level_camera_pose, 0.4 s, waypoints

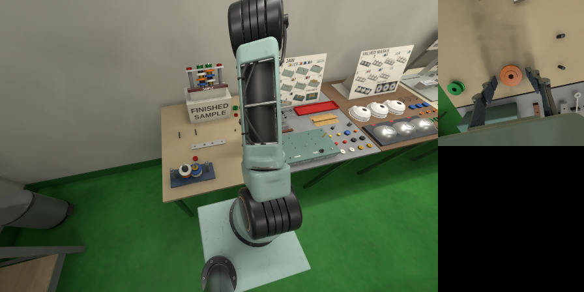R 189 678 477, 0 100 -1, -23 1 97, 76. Base. Camera 704, 0 83 56, 100 0 0
R547669369500600499477501597076 B500500500

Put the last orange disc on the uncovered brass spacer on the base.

R547670369500600499477501597046
